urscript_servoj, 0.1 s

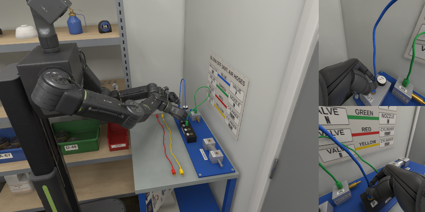R joints 53 -10 -82 49 -5 -67 150, 636 103 96, 57 41 -71, 59 -81 0, 0, tips 13 33 103, 14 45 104, 5 37 59, -8 34 52, -18 33 47. L joints 17 13 -10 84 -9 -48 89, 644 248 96, 60 -39 -70, -55 -84 -1, 0, tips 13 -33 103, 14 -47 104, 6 -37 59, -9 -34 53, -18 -33 47. Torso joints 871. Base. Camera 276 -891 767, 18 85 -50, 97 -22 -3
servoj([0.9272, -0.1763, -1.4272, 0.8470, -0.0923, -1.1757, 2.6126]) # right
rq_move(255) # right
set_thumb([0.013, 0.033, 0.103]) # right
set_index([0.014, 0.045, 0.104]) # right
set_middle([0.005, 0.037, 0.059]) # right
set_ring([-0.008, 0.034, 0.052]) # right
set_little([-0.018, 0.033, 0.047]) # right
servoj([0.3007, 0.2250, -0.1723, 1.4705, -0.1639, -0.8341, 1.5492]) # left
rq_move(255) # left
set_thumb([0.013, -0.033, 0.103]) # left
set_index([0.014, -0.047, 0.104]) # left
set_middle([0.006, -0.037, 0.059]) # left
set_ring([-0.009, -0.034, 0.053]) # left
set_little([-0.018, -0.033, 0.047]) # left
set_torso([0.871])
set_base([0.000, 0.000, 0.0000])

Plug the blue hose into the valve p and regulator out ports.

servoj([0.9169, -0.2049, -1.4327, 0.7678, -0.1038, -1.1257, 2.6284]) # right
set_thumb([0.017, 0.060, 0.088]) # right
set_index([0.020, 0.019, 0.088]) # right
set_middle([0.005, 0.036, 0.057]) # right
set_ring([-0.008, 0.034, 0.050]) # right
set_little([-0.017, 0.034, 0.046]) # right
servoj([0.3069, 0.2179, -0.1719, 1.4197, -0.1739, -0.7956, 1.5559]) # left
set_thumb([0.017, -0.060, 0.088]) # left
set_index([0.020, -0.020, 0.088]) # left
set_middle([0.006, -0.037, 0.057]) # left
set_ring([-0.009, -0.034, 0.051]) # left
set_little([-0.017, -0.034, 0.046]) # left
set_base([0.000, 0.000, -0.0001])
